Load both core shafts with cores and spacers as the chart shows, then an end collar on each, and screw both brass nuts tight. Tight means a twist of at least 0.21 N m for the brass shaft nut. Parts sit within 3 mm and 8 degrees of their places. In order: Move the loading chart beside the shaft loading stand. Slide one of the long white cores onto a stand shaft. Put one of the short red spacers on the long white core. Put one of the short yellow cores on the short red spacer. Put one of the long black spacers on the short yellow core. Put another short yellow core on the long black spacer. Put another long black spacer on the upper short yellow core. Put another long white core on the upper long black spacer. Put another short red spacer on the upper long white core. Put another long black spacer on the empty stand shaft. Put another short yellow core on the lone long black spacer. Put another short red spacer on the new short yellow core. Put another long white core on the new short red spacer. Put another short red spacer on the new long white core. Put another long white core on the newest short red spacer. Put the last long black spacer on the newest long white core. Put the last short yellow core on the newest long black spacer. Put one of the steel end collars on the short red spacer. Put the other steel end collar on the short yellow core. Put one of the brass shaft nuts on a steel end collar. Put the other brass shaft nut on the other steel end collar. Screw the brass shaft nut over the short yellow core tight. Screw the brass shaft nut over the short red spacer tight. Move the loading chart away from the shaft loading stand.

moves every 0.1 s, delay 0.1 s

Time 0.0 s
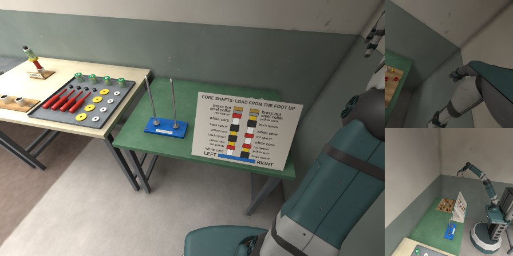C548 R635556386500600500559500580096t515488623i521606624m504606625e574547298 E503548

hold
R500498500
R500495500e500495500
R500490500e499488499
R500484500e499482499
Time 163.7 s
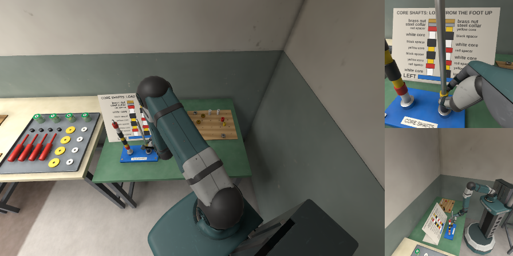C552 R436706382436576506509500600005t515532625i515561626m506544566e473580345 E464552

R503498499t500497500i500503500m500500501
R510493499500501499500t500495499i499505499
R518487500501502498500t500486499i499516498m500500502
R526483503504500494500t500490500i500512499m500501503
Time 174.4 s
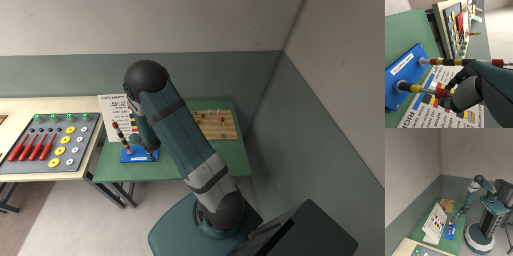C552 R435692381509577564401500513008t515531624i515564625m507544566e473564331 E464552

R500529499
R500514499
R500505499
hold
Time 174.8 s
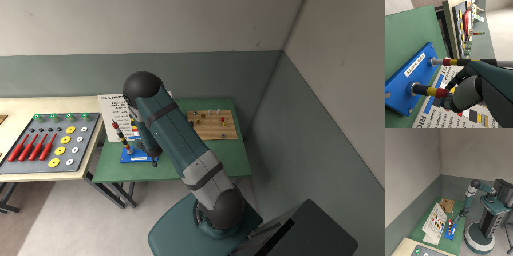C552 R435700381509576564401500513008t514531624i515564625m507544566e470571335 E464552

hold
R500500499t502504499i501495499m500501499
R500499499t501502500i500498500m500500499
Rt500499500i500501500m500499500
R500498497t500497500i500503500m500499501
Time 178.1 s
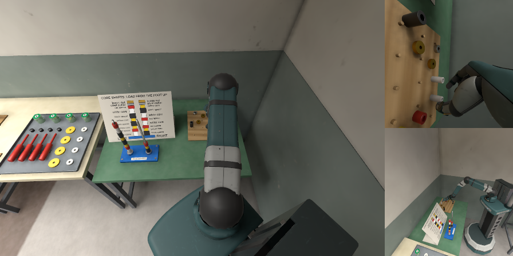C552 R537710452552577537442500581022t515521624i515573625m506543574e525593363 E464552

R521508533501503500500
R515506522
R508504511500501500500
hold
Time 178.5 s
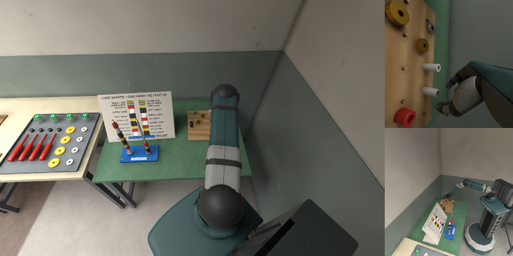C552 R544713463554577535444501583022t515521624i515573625m506543574e528603365 E464552

hold
hold
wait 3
R499499501
hold
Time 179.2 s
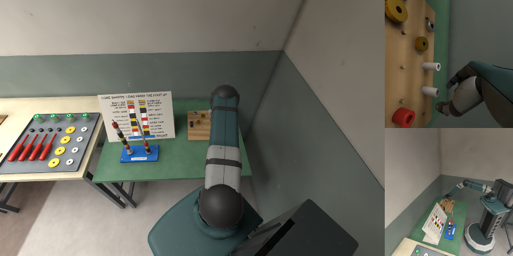C552 R544713463554577535444500583022t515521624i515573625m506543574e528603365 E464552

hold
hold
R500508500
R500515500
R500518500
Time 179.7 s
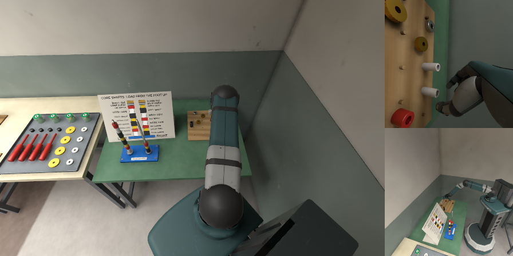C552 R544715463553577535444500583022t515521624i515573625m506543574e528606365 E464552

R499515499
R499509499
hold
hold
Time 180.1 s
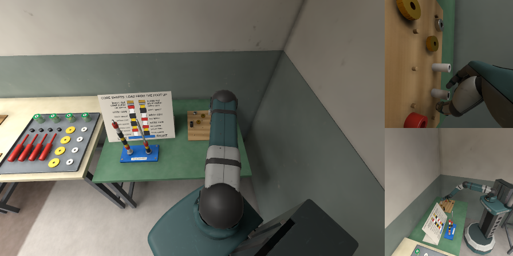C552 R544720463553577536444500583022t515521624i515573625m506543574e528609365 E464552

hold
Rt500505500i500495500
hold
Rt500505500i500495500
Rt500504500i500495500
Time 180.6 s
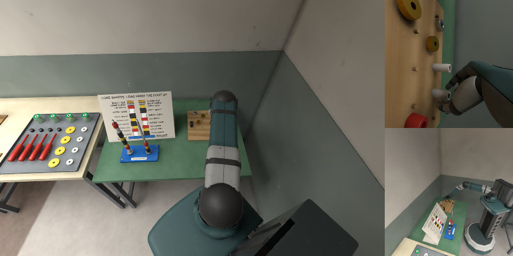C552 R544720463553577536444500583015t515526624i515569625m506543574e528609365 E464552

Rt500504500i500495500
Rt500504500i500495500
Rt500504500i500495500
Rt500504500i500495500
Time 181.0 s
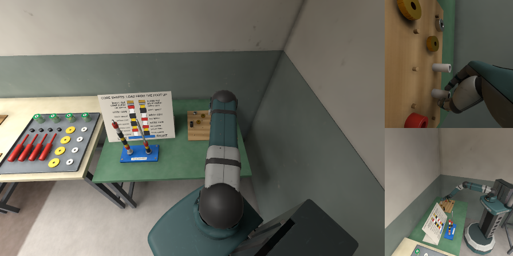C552 R544720463553577536444500583008t515530624i515563626m506543574e528609365 E464552

Rt500504500i501494500
Rt500501499i500498499
Rt501505498i501494498m500500499
Rt501506498m500500497
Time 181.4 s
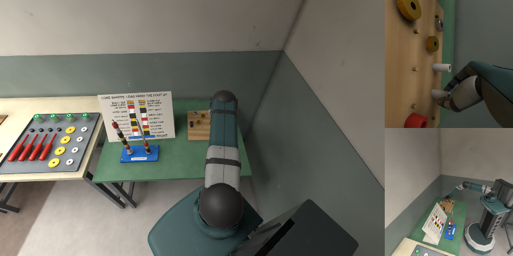C552 R544720463553577536444500583006t515531624i516560625m506543574e528609365 E464552

R500493500t501507498
R499482500m500500497
R493470496500499500500t500506499m500500497
R484462488500498500500m500500497
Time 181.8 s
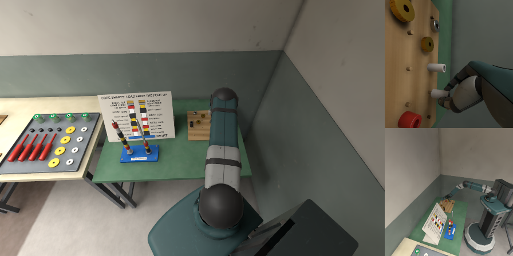C552 R542713462553577536444500583005t515532624i516560625m506544570e527603365 E464552

R476460480500496500500
R469463475500495500500m500500497
R465467473500494500500
R462470472500494500500
